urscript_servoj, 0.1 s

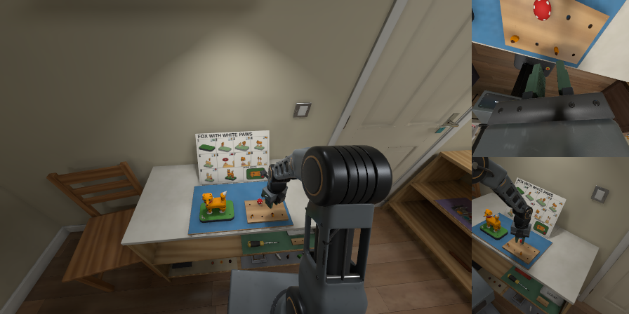R joints -5 22 120 1 38 -31, 441 34 131, -1 1 -100, 59 -81 -1, 23. Torso joints 505. Base. Camera 24 171 761, 75 4 -66, 6 -100 0
servoj([-0.0878, 0.3902, 2.1016, 0.0108, 0.6632, -0.5459])
rq_move(193)
set_torso([0.505])
set_base([0.000, 0.000, 0.0000])

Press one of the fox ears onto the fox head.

servoj([-0.0540, 0.4989, 2.1158, 0.0007, 0.5286, -0.5933])
